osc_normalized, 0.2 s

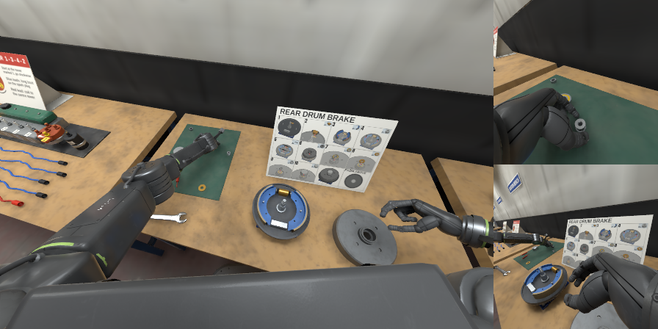R 232 -372 221, -5 76 -64, 100 7 0, 19, tips 12 23 104, 20 55 105, 6 55 105, -8 33 56, -18 33 50. L 725 126 16, 38 -38 -84, -70 -71 0, 17, tips 13 -19 104, 13 -60 106, 5 -37 62, -8 -34 56, -18 -33 50. Base. Head -3 54. Camera 124 -5 643, 58 -3 -81, -5 -100 0

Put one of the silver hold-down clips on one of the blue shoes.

[0.000, 0.000, 0.000, 0.000, 0.000, 0.000, 0.51, 0.000, 0.000, 0.000, 0.000, 0.000, 0.000, 0.000, 0.000, 0.000, 0.000, 0.000, 0.000, 0.000, 0.000, 0.000, 0.000, 0.000, 0.000, 0.000, 0.000, 0.000, 0.76, 0.001, -0.030, 0.002, 0.003, 0.028, 0.000, 0.000, 0.000, 0.000, 0.000, 0.000, 0.000, 0.000, 0.000, 0.000, 0.000, 0.000, 0.000, 0.000, 0.000]
